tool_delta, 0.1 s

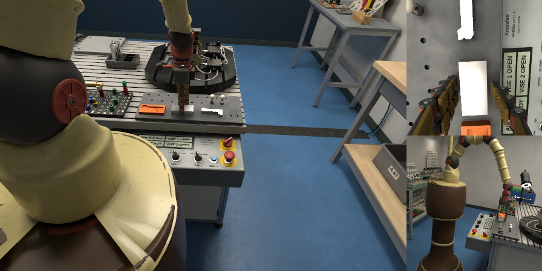R -59 554 782, 0 100 0, -2 -1 -100, 53. Base. Camera 1505, 3 67 74, 100 -4 0

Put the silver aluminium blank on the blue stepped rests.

R500500503500500500500 B500500500
